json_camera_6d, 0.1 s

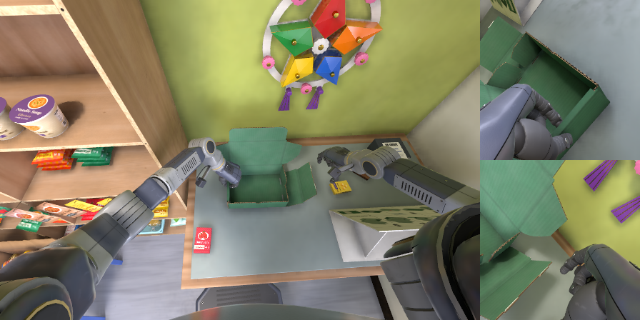R 312 37 768, 3 56 83, -31 -78 54, 49, tips 15 3 124, 15 90 125, 6 43 75, -10 40 66, -21 39 59. L -48 101 857, -16 46 87, -96 -28 -3, 0, tips 17 -40 124, 16 -58 124, 7 -45 62, -10 -43 55, -22 -41 51. Base. Head -6 57. Camera 1687, 0 -54 -84
{"right": {"position": [0.312, 0.037, 0.768], "rotation": [-0.949, 0.275, -0.155, -0.314, -0.783, 0.537], "gripper": 0.049, "thumb": [0.015, 0.003, 0.124], "index": [0.015, 0.090, 0.125], "middle": [0.006, 0.043, 0.075], "ring": [-0.010, 0.040, 0.066], "little": [-0.021, 0.039, 0.059]}, "left": {"position": [-0.048, 0.101, 0.857], "rotation": [-0.227, 0.842, -0.489, -0.961, -0.275, -0.027], "gripper": 0.000, "thumb": [0.017, -0.040, 0.124], "index": [0.016, -0.058, 0.124], "middle": [0.007, -0.045, 0.062], "ring": [-0.010, -0.043, 0.055], "little": [-0.022, -0.041, 0.051]}, "base": [0.000, 0.000, 0.000], "head": [-0.100, 0.999]}

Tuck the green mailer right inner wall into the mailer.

{"right": {"position": [0.312, 0.037, 0.768], "rotation": [-0.949, 0.275, -0.155, -0.314, -0.782, 0.538], "gripper": 0.049, "thumb": [0.015, 0.002, 0.124], "index": [0.015, 0.090, 0.125], "middle": [0.006, 0.043, 0.075], "ring": [-0.010, 0.040, 0.066], "little": [-0.021, 0.039, 0.059]}, "left": {"position": [-0.046, 0.106, 0.854], "rotation": [-0.261, 0.834, -0.486, -0.953, -0.304, -0.010], "gripper": 0.000, "thumb": [0.014, -0.069, 0.109], "index": [0.022, -0.030, 0.110], "middle": [0.007, -0.044, 0.063], "ring": [-0.010, -0.043, 0.056], "little": [-0.021, -0.041, 0.051]}, "base": [0.000, 0.000, 0.000], "head": [-0.100, 0.999]}
